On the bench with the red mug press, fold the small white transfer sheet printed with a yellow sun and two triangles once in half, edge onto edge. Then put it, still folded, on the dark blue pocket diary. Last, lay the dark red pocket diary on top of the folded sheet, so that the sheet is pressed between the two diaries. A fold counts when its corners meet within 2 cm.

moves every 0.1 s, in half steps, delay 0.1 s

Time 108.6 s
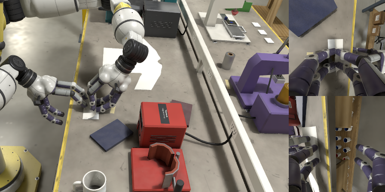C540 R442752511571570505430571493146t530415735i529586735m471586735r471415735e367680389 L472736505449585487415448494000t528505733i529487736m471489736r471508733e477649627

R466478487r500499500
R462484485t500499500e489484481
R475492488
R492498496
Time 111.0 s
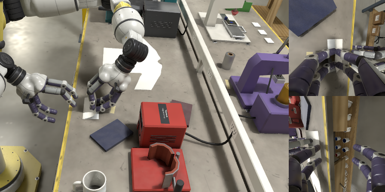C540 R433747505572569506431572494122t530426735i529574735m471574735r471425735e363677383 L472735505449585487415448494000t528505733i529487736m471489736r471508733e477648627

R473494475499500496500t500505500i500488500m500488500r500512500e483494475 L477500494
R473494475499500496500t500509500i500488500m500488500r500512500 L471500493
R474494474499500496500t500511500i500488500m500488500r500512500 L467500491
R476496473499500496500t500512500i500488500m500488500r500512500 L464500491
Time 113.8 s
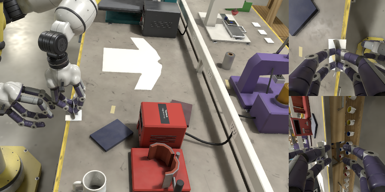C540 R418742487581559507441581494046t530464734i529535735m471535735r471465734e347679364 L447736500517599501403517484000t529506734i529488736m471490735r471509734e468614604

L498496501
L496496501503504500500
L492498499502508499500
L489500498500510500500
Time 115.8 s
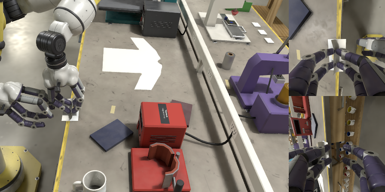C540 R418743487581559507441581494046t530464734i529535735m471535735r471467734e347679364 L445736499516599501402516492002t529507732i529479735m471482734r471510733e468614603

Rr500496501 Li500491501m500490501
Li500490501m500490501
Rr500496500 Li500491501m500490501
Rr500495500 Li500490501m500490501
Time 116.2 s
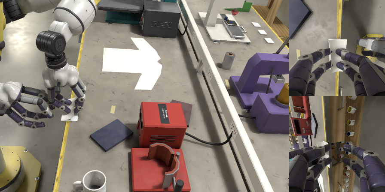C540 R418743487581559507442581494046t530464734i529535735m471535735r471466735e347678364 L444736499516599501402516492013t529506732i529468736m471469735r471510733e468614603

Li500490500m500490501
Rr500495501 Li500490500m500490501
Rr500495501 Li500490500m500490500
Li500490500m500490500
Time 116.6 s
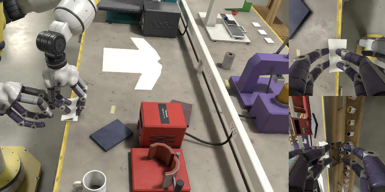C540 R418743487581559507442581494046t530464734i529535735m471535735r471465734e347678364 L444736499516599501402516492025t529506732i529456736m471457737r471510733e468614603

Rr500495501 Li500490500m500490500
Li500490500m500490500
Li500490500m500490500
Rr500495501 Li500490499m500490499
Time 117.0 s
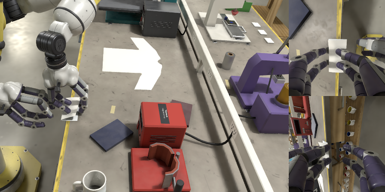C540 R418743487581559507442581494046t530464734i529535735m471535735r471465734e347678364 L444736499516599501402516492037t529506732i529444736m471445736r471510733e468614603

Li500490499m500490499
L501500502i500490499m500490499
L501496502i500492499m500490499
L500494500
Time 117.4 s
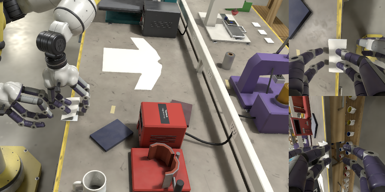C540 R418743487581559507442581494046t530464734i529535735m471535735r471464735e347678364 L445736499516599501402516492049t529506732i529432735m471433735r471510733e468614603

L498492501
L497492500
Rr500499500 L500492500i500499500
L500494500
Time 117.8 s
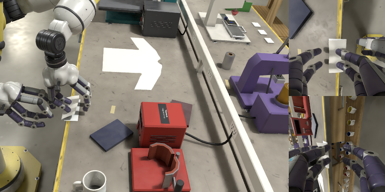C540 R418742487581559507442581494046t530464734i529535735m471535735r471461735e347678364 L444734499516599501402517492053t529506732i529428735m471428735r471510733e468613603

Rr500501500 L500494500
hold
Rr500502500
Rr500502500
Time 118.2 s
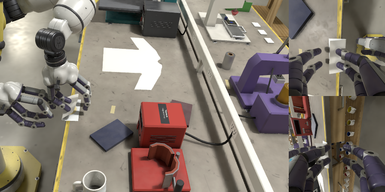C540 R418742486581559507441581494046t530464734i529535735m471535735r471463735e347678364 L445733499517599501402517492054t529507732i529428735m471427735r471510733e468613603

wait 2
R503500493 L500504500
R505498487 L500506500
R511498478500500497500e481492479 L499510498
R515494470501500494500r500499500 L500512500e501502494
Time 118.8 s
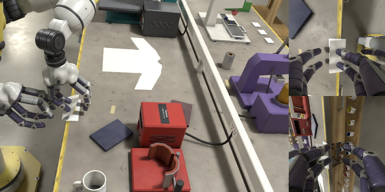C540 R419742485581559507442581494046t530464734i529535735m471535735r471466735e345678362 L445734499517599501402517492053t529506732i529428735m471427735r471510733e468614603

R519494465 L498514504
R521488463502502496500r500493501 L497510502
R521494463503502498500r500489502 L493514505
R524492464503502498500r500486502 L496510501
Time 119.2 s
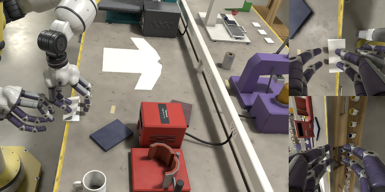C540 R422742478583555507445583493046t530464734i529535735m471535735r471474733e338677356 L445736499515599501401515491051t529504731i529428735m471427735r471510733e469615604

R528492478503502498500r500485502
R533496491e500494500
R537500501r500501500
R537498504499500498500r500505500
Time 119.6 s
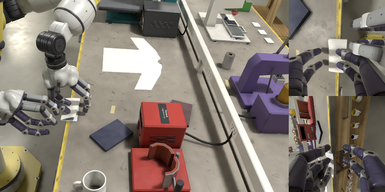C540 R428741474584554507446584495046t530464734i529535735m471535735r471459735e337677354 L444737499516599501402517492054t529507732i529428735m471427735r471510733e468614602

R524498503
R510500500
R502500499
hold
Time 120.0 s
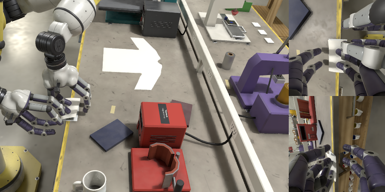C540 R432741475584554507447584494046t530464734i529535735m471535735r471464735e338677355 L445737499517599501402517493054t529507732i529428735m471427735r471510733e468614602

hold
R506500501
R513502501
R517502500
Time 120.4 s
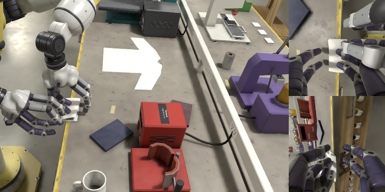C540 R433741475584553507447585494046t530464734i529535735m471535735r471464735e338677356 L445737499517599501402517493054t529507732i529428735m471427735r471510733e468614602

R517500500e505496504
R517498503502500499500
R517500503
R513500501
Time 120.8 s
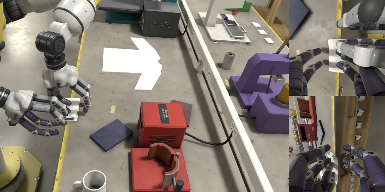C540 R436741475584553507447585495046t530464734i529535735m471535735r471464735e339677356 L444737499517599501402517493054t529507732i529428735m471427735r471510733e468614602

hold
hold
R498500501t500502501i500497500m500497500r500503500
Rt500504501i500495500m500495500r500506500
